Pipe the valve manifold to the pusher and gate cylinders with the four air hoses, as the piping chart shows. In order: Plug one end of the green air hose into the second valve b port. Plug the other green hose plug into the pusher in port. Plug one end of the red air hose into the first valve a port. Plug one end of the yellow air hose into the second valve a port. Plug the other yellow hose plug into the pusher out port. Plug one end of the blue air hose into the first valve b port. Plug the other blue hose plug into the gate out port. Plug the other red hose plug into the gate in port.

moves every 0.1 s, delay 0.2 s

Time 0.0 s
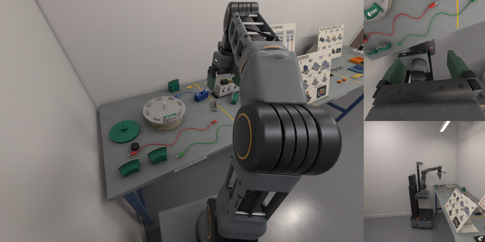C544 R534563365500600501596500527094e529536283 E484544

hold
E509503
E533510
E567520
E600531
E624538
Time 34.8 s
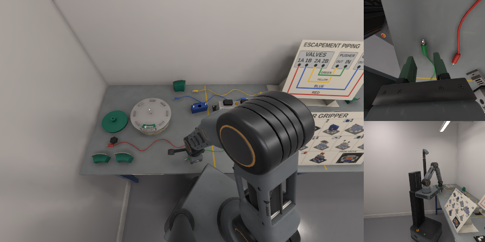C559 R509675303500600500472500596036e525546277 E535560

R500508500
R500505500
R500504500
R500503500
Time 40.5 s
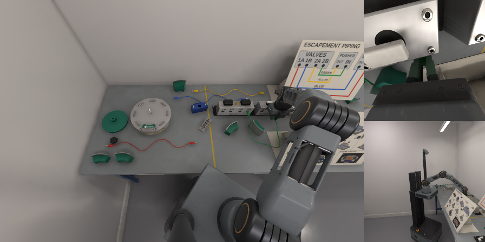C559 R627670360517599500598483502012e583574298 E535560

R500500507
R500500509501500499500
hold
hold
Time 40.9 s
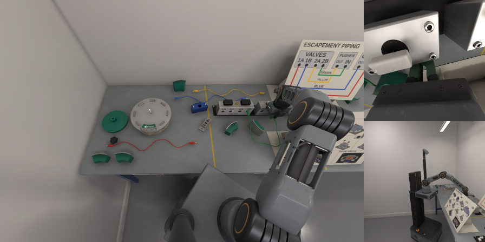C559 R627670362517599500599483502012e583576299 E535560

hold
R501500507
R501500511
R501500513
R501501514
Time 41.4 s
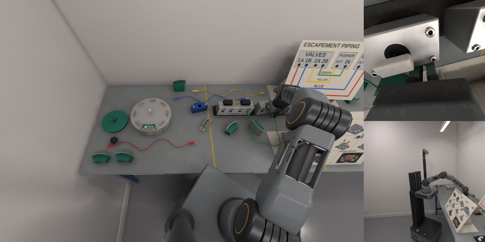C559 R627670363517598499598483502012e583577300 E535560

hold
hold
R500500507
R500500503
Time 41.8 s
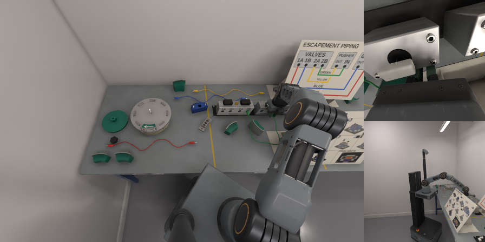C559 R627670365517598499598483502012e583579302 E535560

R500500501
R500500500
R501500499
hold
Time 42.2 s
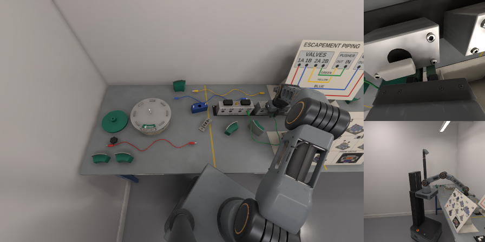C559 R627670364518598500598482502012e583577300 E535560

hold
hold
R500500501
R500500503500500500513
hold
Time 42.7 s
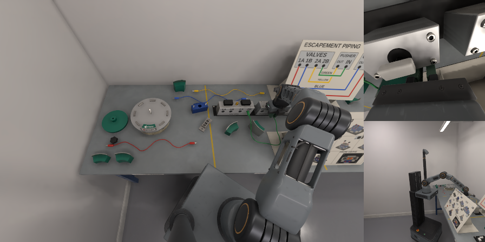C559 R627670363518598501598482502012e583577300 E535560

hold
hold
R499498500500500500513
R498493499
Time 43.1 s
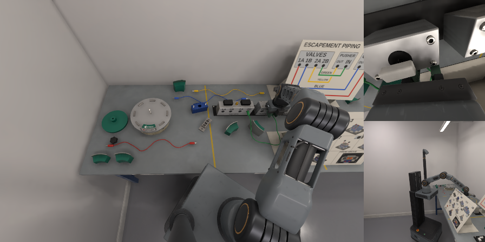C559 R627670364518598500598482502025e583578300 E535560

R497486498500500500507
R497477497
R496472497
R496475498
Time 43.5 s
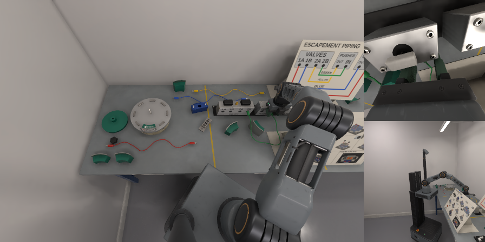C559 R626666364518598500598482502040e582575299 E535560

R496483499
R498492500
hold
hold
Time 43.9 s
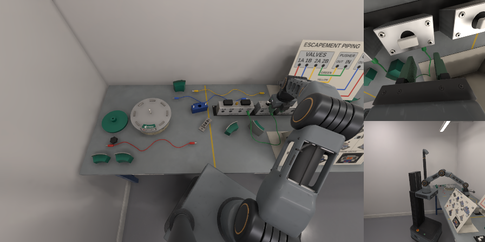C559 R624656363518598501598482502040e580569296 E535560

R491500497
R479501492500502500500
R465501488500509501500
R456502485500516502500
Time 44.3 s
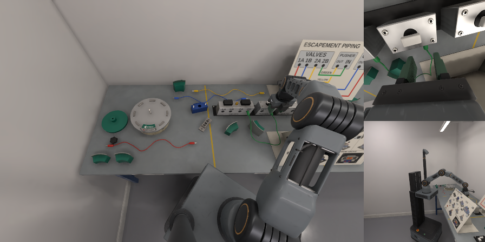C559 R622656362518598500598482501040e579568296 E535560

R448503482500521503500
R443503479500523503500
R440503479500524503500
R440504479501525503500
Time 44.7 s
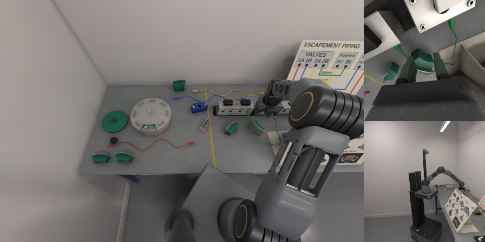C559 R602658355515599497596485477040e571560293 E535560

R440505480501525503500
R440505479501524503500
R440504480501524503500
R440504480502524502500
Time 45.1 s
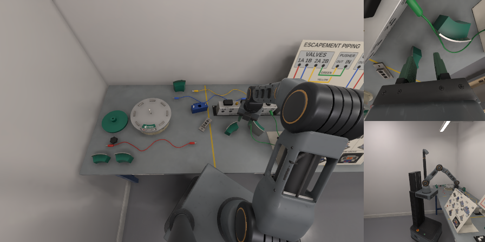C559 R577659346509599494582489444040e560552289 E535560

R440505480502524502500
R440505480502523502500
R441506480502521502500
R441507480502520502500
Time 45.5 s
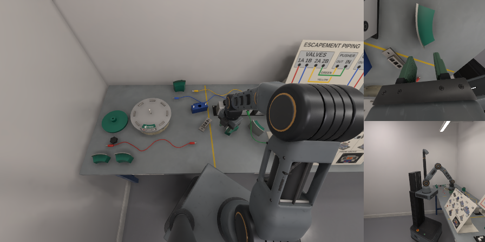C559 R551661337505600495558493419040e550548285 E535560

R441508481502521502500
R443510482502523502500
R450512484502523501500
R459514486502521501500
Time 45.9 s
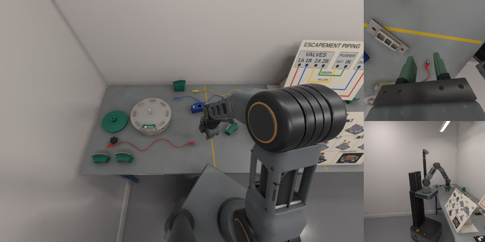C559 R526664329501600497531497405040e538546282 E535560

R470512491502513501500
R480509494
R489506497
R494503499
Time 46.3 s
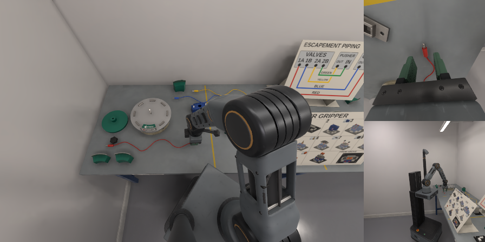C559 R510670323500600500507500400040e529548282 E535560

hold
hold
hold
hold
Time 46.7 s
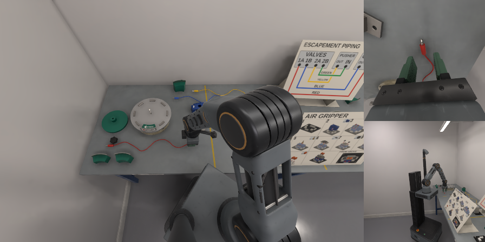C559 R508671323500600500507500400040e527549282 E535560

hold
R500508500500502500494
R499516501500503500488
R499520501
R499518500
R500513500
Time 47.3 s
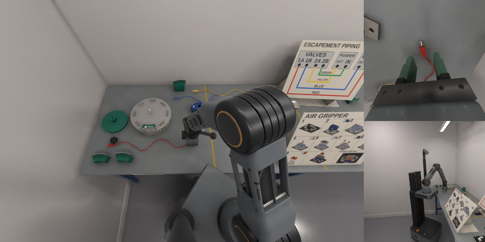C559 R508674323500600500505500400040e526551285 E535560

R500507500
R500504500
R500504500
R500504500
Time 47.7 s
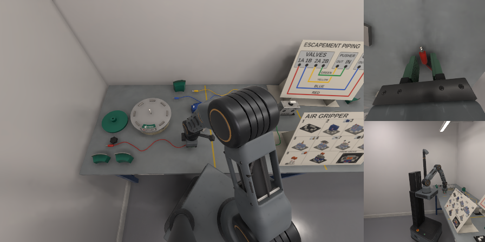C559 R508680323500600500505500400028e524555288 E535560

R500503500
R500503500
hold
hold
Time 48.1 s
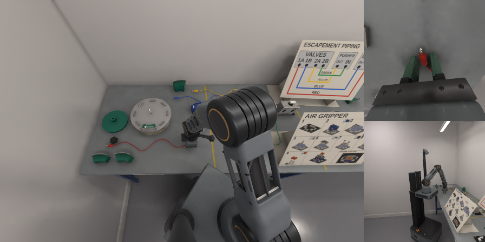C559 R507681323500600500505500400028e524556289 E535560

R500501500499500500494
R500499500499500500472
hold
hold
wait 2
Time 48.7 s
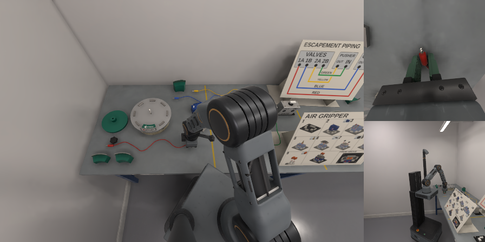C559 R507681323500600500505500400015e524555289 E535560

hold
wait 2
R503491498
R507481496500499500500
R512470494501493500500
